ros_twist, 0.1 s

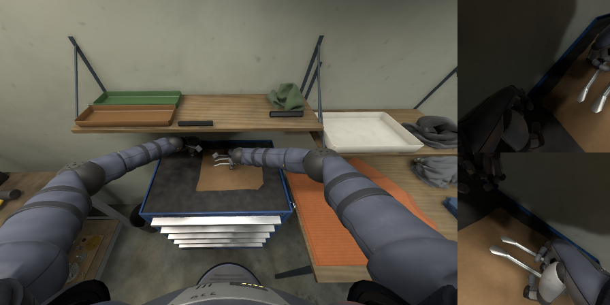R 647 -10 965, 1 10 -100, 100 3 1, 14, tips 17 26 106, 17 67 108, 6 43 74, -10 40 66, -22 39 60. L 698 180 1012, 11 -4 -99, -95 29 -12, 15, tips 17 -26 107, 17 -68 108, 7 -43 74, -10 -40 66, -21 -39 59. Base. Head 0 49. Camera 128 0 1649, 66 0 -75, 0 -100 0

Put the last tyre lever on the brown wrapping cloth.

right_twist: {linear: {x: -0.005, y: -0.006, z: 0.027}, angular: {x: -0.05, y: -0.01, z: 0.04}}
right_gripper: {position: 0.014}
right_thumb: {thumb_x: 0.000, thumb_y: 0.000, thumb_z: 0.000}
right_index: {index_x: 0.003, index_y: -0.011, index_z: -0.002}
right_middle: {middle_x: 0.000, middle_y: 0.000, middle_z: 0.000}
right_ring: {ring_x: 0.000, ring_y: 0.000, ring_z: 0.000}
right_little: {little_x: 0.000, little_y: 0.000, little_z: 0.000}
left_twist: {linear: {x: 0.000, y: 0.000, z: 0.000}, angular: {x: 0.00, y: 0.00, z: 0.00}}
left_gripper: {position: 0.015}
left_thumb: {thumb_x: 0.000, thumb_y: 0.000, thumb_z: 0.000}
left_index: {index_x: 0.000, index_y: 0.000, index_z: 0.000}
left_middle: {middle_x: 0.000, middle_y: 0.000, middle_z: 0.000}
left_ring: {ring_x: 0.000, ring_y: 0.000, ring_z: 0.000}
left_little: {little_x: 0.000, little_y: 0.000, little_z: 0.000}
cmd_vel: {linear: {x: 0.000, y: 0.000}, angular: {z: 0.00}}
head: {pan: 0.00, tilt: 0.00}
